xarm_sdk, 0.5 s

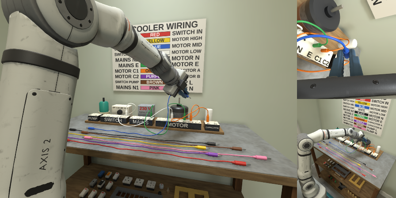R 653 -222 178, 70 -44 -56, 33 -50 80, 10. Camera -55 -208 248, 97 22 -14, 22 -97 0
arm.set_servo_cartesian([653.0, -221.8, 177.6, 125.0, -12.1, 49.9])
arm.set_gripper_position(75)

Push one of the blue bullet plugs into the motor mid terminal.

arm.set_servo_cartesian([670.1, -176.6, 179.5, 140.4, -29.1, 43.6])
arm.set_gripper_position(1)
